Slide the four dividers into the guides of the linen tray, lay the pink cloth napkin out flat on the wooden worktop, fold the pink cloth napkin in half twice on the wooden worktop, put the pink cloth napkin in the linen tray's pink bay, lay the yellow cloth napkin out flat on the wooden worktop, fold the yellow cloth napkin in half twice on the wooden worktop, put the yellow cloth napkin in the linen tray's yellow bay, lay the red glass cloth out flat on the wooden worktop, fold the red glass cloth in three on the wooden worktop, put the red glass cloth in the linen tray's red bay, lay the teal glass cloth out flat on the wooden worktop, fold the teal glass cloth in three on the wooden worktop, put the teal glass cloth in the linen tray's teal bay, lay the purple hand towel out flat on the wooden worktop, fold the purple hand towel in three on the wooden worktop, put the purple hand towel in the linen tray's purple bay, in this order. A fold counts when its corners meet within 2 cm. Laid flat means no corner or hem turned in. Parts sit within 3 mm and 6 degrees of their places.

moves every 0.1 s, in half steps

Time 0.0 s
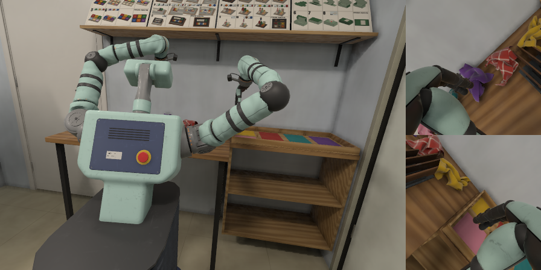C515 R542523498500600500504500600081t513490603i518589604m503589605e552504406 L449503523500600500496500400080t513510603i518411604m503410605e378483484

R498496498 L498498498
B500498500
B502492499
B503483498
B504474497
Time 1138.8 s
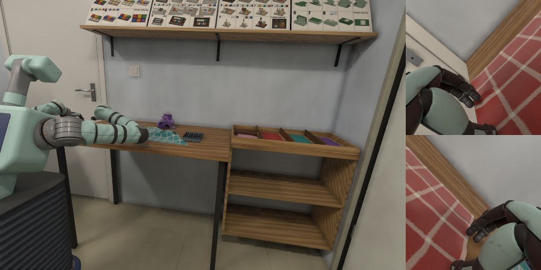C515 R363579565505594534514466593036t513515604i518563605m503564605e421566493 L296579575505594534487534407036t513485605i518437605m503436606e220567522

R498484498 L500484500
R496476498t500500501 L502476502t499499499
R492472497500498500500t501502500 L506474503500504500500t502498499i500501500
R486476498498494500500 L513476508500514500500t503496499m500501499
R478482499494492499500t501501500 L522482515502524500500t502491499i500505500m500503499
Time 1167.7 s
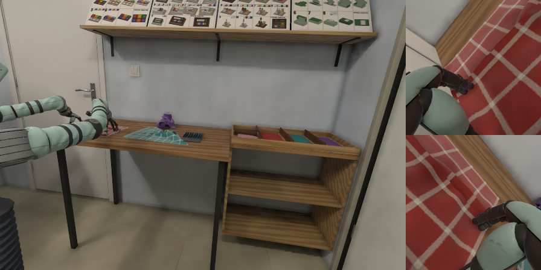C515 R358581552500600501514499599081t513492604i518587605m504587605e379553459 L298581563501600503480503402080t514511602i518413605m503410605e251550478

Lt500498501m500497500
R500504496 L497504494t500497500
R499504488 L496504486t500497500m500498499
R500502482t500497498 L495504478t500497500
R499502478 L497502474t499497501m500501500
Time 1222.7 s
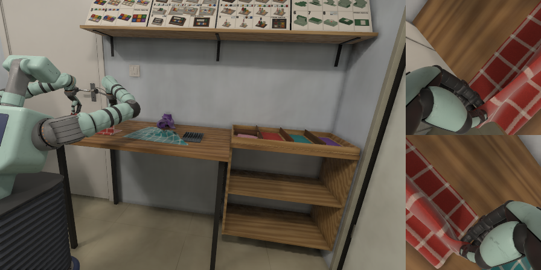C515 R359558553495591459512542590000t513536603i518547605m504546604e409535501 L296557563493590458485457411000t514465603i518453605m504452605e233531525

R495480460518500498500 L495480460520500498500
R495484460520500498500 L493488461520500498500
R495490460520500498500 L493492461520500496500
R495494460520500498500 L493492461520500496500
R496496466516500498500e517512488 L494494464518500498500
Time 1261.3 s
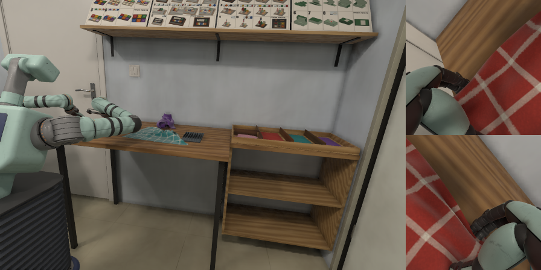C515 R352581564501600499515501599040t513512605i517565605m504563605e409555501 L299581571500600498487498401071t513502604i518418605m504419605e225542524

hold
Li500500499m500496500
L500502498i500502500
Ri500499500
hold
Lm499499501
L500502498500500500500
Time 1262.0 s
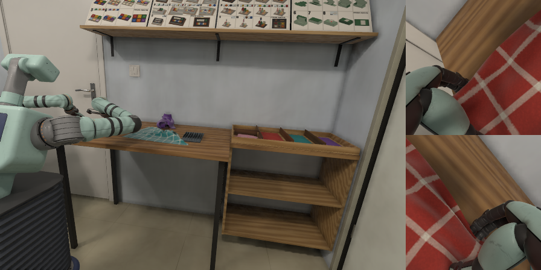C515 R352581564501600499515501599039t513512605i517565605m504563605e409555501 L299581571500600498487498401075t512504604i518416605m504415605e225542524

L500502498502500500500
L498504498502500500500
L498504498502500500500m500500501
hold
Lt500501500m500501500
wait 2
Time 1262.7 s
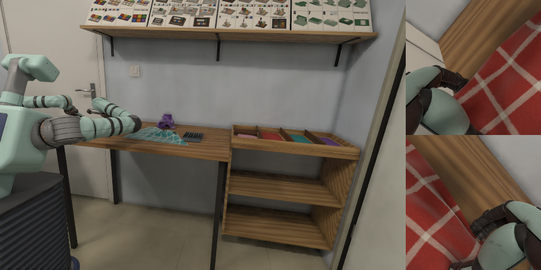C515 R352581564501600499515501599039t513512605i517564605m504563605e409555501 L299581571500600501487501401076t513504604i518417605m503416605e224542524

hold
Lt500503500i500498500m500499500
L500502496
L499504494t500504499i500498500m500498500
L499504492t500505498i500498500m500496500
L499502492t500506498m500496500
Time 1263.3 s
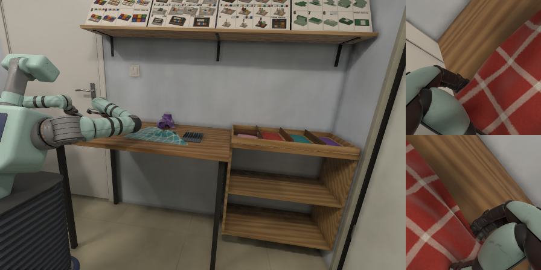C515 R352581564501600499515501599039t513512605i517564605m504563605e409555501 L299581570500600500487500401080t513506604i518413605m503414605e224542524

L499502492t501508497i500498499m500494499
L499504494
L500502496t501504498i500497499m500496500
Lt500501499
Lt500499500i500497499m500497500
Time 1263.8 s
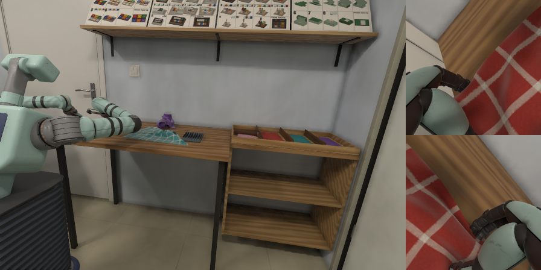C515 R352581564501600499515501599039t513512605i517564605m504563605e409555501 L299581569500600501487501401080t514513601i518413605m503409605e224542524

Lt500498501
Lt499498502m500499500
Lm500500501
Lt499498501m500501501
L500502498t499498500
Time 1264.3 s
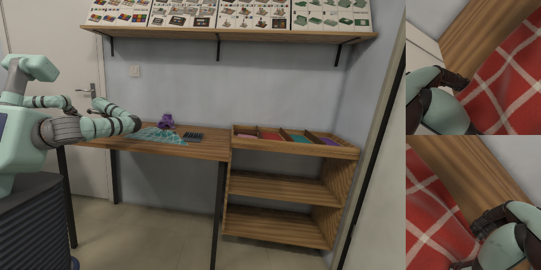C515 R352581564501600499515501599039t513512605i517564605m504563605e409555501 L299581569500600501487501401080t513511603i518410604m503408605e224542524

Lm500501500
Lt500498500m500502500
R500498498 L500500498t500497501
R500496498 Lm500503500
L500498498t500496501
R500496498 Lt500495501
R500494498 L500496498m500502501
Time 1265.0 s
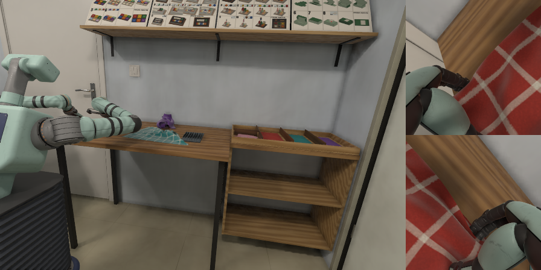C515 R352581564501600499515501599039t513512605i517564605m504563605e409554501 L299581569500600500487500401080t513508603i518410604m503410605e224542524

R500492498t500501500 L500494500
R500492500 L500492502
R498490502 L500490502m500499500
R499488506t500501500i500499500m500499500 L500490504t500503500
R501484508 L501484506t500505499
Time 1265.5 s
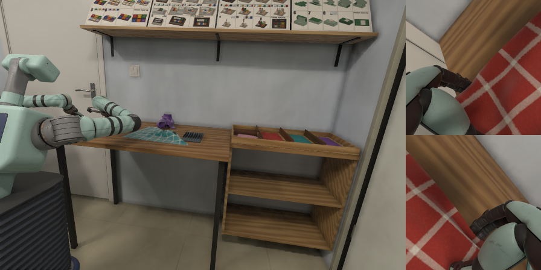C515 R352579565501600499515501599038t513513605i517564605m504563605e409553502 L299579571500600500487500401080t513508604i518410604m503411606e224541524

R501480508i500501500m500503500 L501478508
R501472506t500495500i500507500m500509500 L503474506
R502468502t499490500i500512500m500511500 L502470504
R502478500m500510500 L502476500
hold
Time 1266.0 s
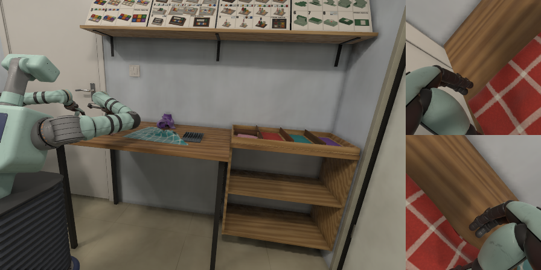C515 R352573567501600499515501599057t512505605i518575605m504574605e408550503 L300574572500600500487500401080t513510603i518410604m503410606e225539524

hold
hold
hold
R511490493504496500500i500499500m500499500 L496492498504504500500t500499501i500502501m500502500
R525482487506490499500t501501500 L494486497510508499500t500496502i500503501m500503500
R534478482510486501500t501506500i500496500m500498500 L491484495514514498500t500493502i500501501m500501500
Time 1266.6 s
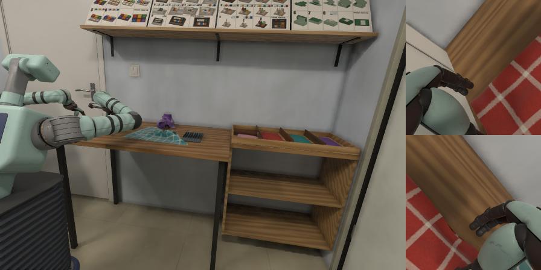C515 R355572566501600501511499599059t512503605i517575605m504575605e411550501 L299573572500600504484504401080t513509604i518412605m503412605e224539523

R540478479512484501500t500503500i500496500m500495500 L487484495516518496500t500489502i500503501m500501500
R546480478508482501500t500503500i500495500m500495500 L487484495514518496500t500496501i500505501m500504500
R548484480506484499500t500503500i500495500m500495500 L487484495510518499500t500498500
R550488482504486500500m500496500 L485488496506516499500i500502500m500504500
R552490484500486500500t500503500i500496500m500496500 L485490496504514498500i500498499m500505500
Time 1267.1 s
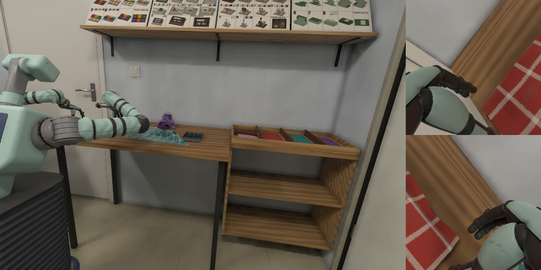C515 R367567561500600509496491599047t513509605i517568605m504569605e423552490 L295569572504599514468515406072t513503605i517420607m503416605e216541519

R555492485498486500500t500503500m500497500 L485490496504512498500
R555494485500486500500t500504500i500497500m500496500 L483490494502512500500i500499498m500505500
R553496486500488500500e526514467 L483492494502514500500t500500499i500501499
R549496486498488500500i500498500m500499500 L485492496502514500500t500498499i500493498m500503500
R541496487498490500500t500506499i500495499m500498499 L487492495500510500500t500497500
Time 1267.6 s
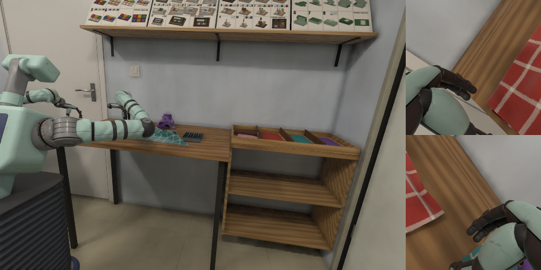C515 R382567558498600509483491598039t513513605i517564605m504564605e432554479 L291568571507598516456518412067t513501605i517419606m504423605e210542515

R533494490500492500500t500501500i500499500m500499500 L490492497500506498500t500501500i500496500m500500499
R517496494t500505500i500497500m500498500 Lt500497501i500507501m500502500
Rt499500500i500501500m500500501 L498496498500502500500t500499500i500502500m500501500
Lt500498499i500505499
Rt500499500m500501500 L500498498t500501500i500497499
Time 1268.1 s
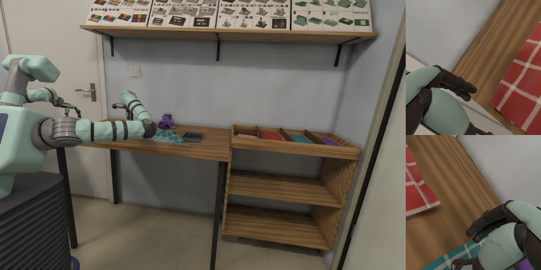C515 R386566557498600509479491597034t512516605i517562605m504563606e434553476 L290567571508598516453518413063t513498605i517420607m504424605e208541514

Ri500501500 Lt500495500i500499499m500502500
Lt500499500m500499500
R498494496 L498496496500504500500i500502499
R497492494 L496496497502510498500
R495488491 L492498499503520496500i500503500
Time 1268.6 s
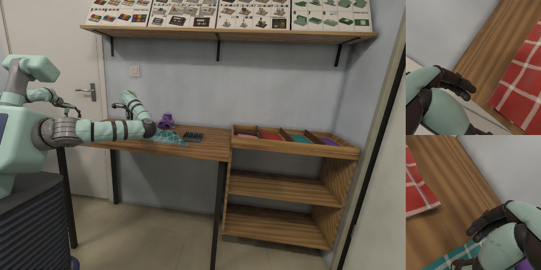C515 R386566556498600508480491597035t513516605i517563605m504564605e434553476 L290567571509598516450518415062t513497605i517421605m504424605e207542514

R493486489500500498500 L488498497503530494500t500498500i501500500m500501500
R490484487m500499500 L487498495503534492500t500501500i500502500m499500500
R490484485 L488498497503534492500i500502500m499500500
R492482485 L490498497503534494500m500499500
R490482487 L490498497503536494500m501500500
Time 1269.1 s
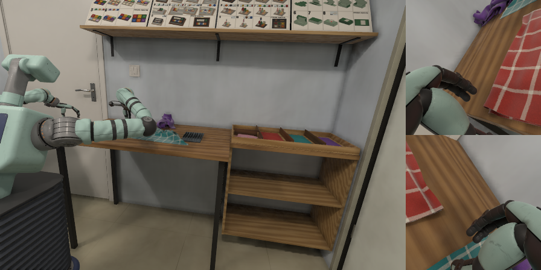C515 R384562553499600508480491598035t513516605i517563605m504563605e435550475 L287567570520597514428524435061t513498605i518423605m503424605e201545509

R488484487498500500500 L490498497503536492500
R490484487 L488498497503534492500
R490482485 L488498499503534494500
R490482485 L490498499505536493500
R492482487 L490498497505536493500
